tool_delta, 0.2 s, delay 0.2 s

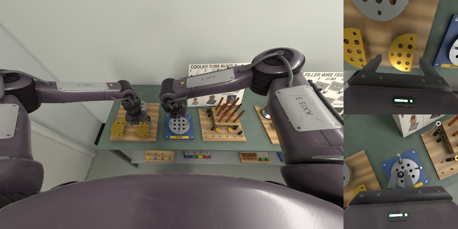R 35 556 379, 15 90 41, 94 0 -34, 17. L -191 626 341, 0 100 0, 100 0 -1, 106. Base. Head 0 56. Camera 1561, 0 83 55, 100 0 0

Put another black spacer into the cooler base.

R464465525499500502493 L500500500500500500500 B500500500
